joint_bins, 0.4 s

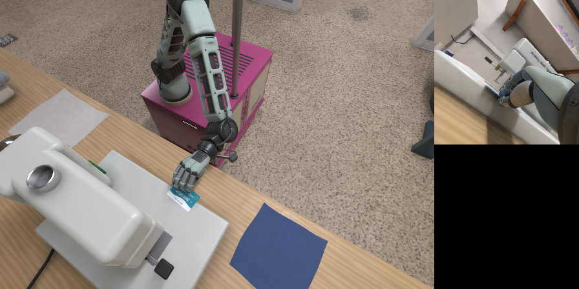R joints -80 26 -26 108 -108 60 141, 759 430 59, 82 0 -57, 57 0 82, 0, tips 12 27 106, 18 37 99, 4 37 98, -10 55 102, -23 59 92. Camera 871 627 667, -41 -29 -87, -53 85 -3

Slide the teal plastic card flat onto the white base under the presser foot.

128 128 128 128 128 128 128 0 132 126 126 127 137 134 126 139 135 128 131 128 128 131 128
